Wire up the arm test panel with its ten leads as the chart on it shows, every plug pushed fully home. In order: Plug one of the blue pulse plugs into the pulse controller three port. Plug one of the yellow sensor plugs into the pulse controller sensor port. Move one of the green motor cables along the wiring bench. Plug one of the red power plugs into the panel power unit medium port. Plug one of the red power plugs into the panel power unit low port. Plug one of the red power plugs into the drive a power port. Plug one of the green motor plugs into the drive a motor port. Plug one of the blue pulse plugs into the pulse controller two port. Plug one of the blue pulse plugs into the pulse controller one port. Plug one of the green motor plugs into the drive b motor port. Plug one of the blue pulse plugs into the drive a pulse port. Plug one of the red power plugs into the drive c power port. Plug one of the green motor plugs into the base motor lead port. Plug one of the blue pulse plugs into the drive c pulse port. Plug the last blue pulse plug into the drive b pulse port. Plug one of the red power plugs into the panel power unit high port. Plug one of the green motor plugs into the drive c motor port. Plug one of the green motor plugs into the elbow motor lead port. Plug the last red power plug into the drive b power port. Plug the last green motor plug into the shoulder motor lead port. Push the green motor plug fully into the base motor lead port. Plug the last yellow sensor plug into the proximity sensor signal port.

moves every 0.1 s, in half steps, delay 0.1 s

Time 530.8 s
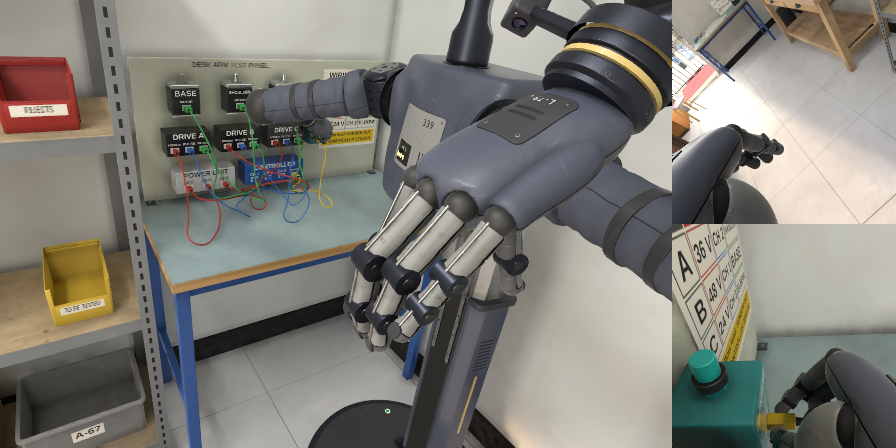C527 R496619646483578560596500527002t512537623i515563627m507545563r490543556l478542551e461567533 L523544311500600500593500536096t515512623i521394624m504394625r487393622l472396602e601553319

R519480470500478500500t502483501i500515498m500497504r500498505l500499503
R521478468499478498500t502482502m500499507r500499504e486428495
R527476462499478498500t502487502i500509500m500500506r501497504l501499505e489474480
R536470447500476500500m500500506r501498504e489532457
R539466436500476500500t501498500m499500505l500500503e490558445
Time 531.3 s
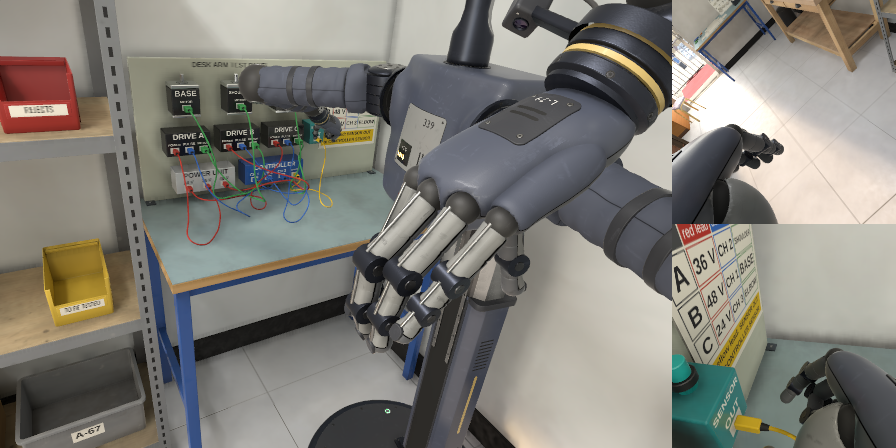C527 R502613635471579555589501546028t514518625i515578625m507544571r490540562l478540556e458557528 L523544311500600500593500536096t515512623i521394624m504394625r487393622l472396602e601553319

R541468427500484500500i500499500r500500502l500500502e496552452
R544476422r500500502
R546478424500498500500r499501502l501499502
R546480430
R537484445
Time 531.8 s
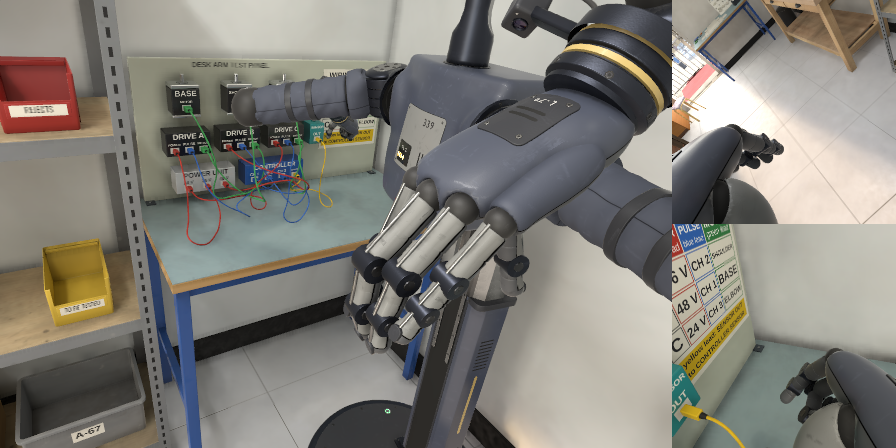C527 R514605615467578553585500552028t515517624i515577625m506543574r490540566l479539559e456567516 L523544311500600500593500536096t515512623i521394624m504394625r487393622l472396602e601553319

R525488462
R514494482
hold
hold
hold
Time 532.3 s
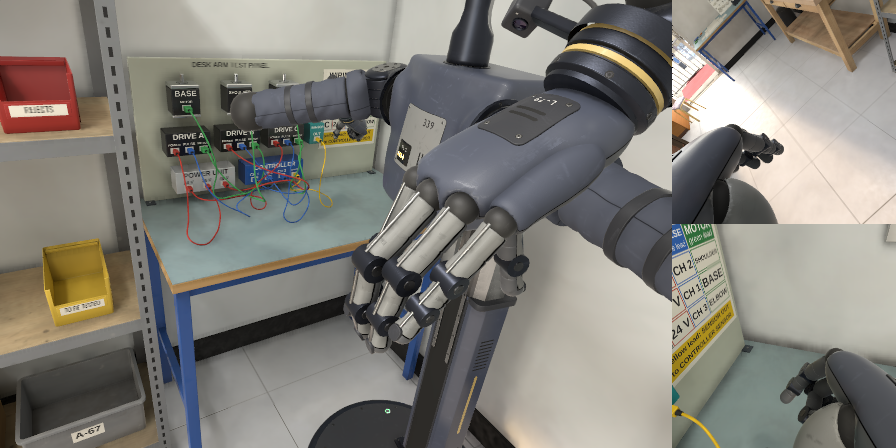C527 R518604610467579553585500552028t515517624i515577625m506543574r490540566l479539559e456568515 L523544311500600500593500536096t515512623i521394624m504394625r487393622l472396602e601553319

hold
hold
hold
hold
hold
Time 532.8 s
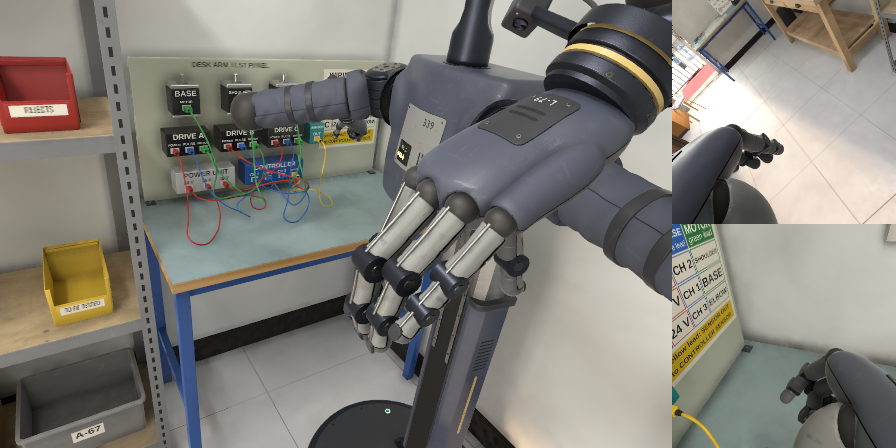C527 R518604610468579553585500552028t515517624i515577625m506543574r490540566l479539559e456568515 L523544311500600500593500536096t515512623i521394624m504394625r487393622l472396602e601553319

hold
hold
hold
hold
hold
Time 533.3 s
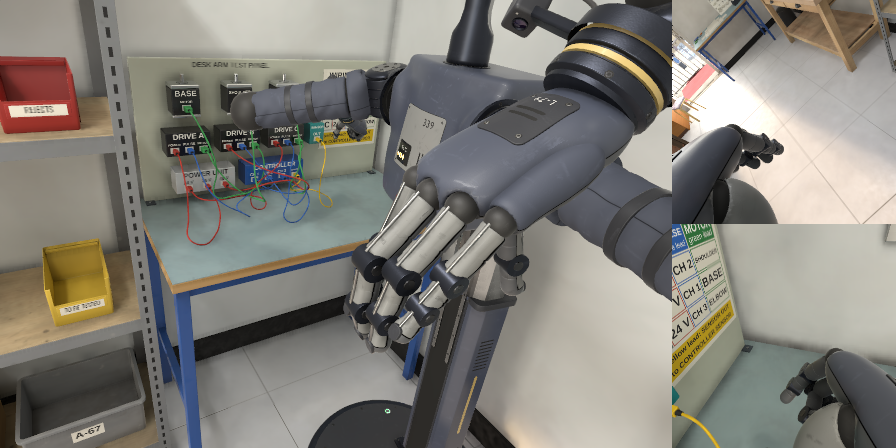C527 R518604610468579553585500552028t515517624i515577625m506543574r490540566l479539559e456568515 L523544311500600500593500536096t515512623i521394624m504394625r487393622l472396602e601553319

done
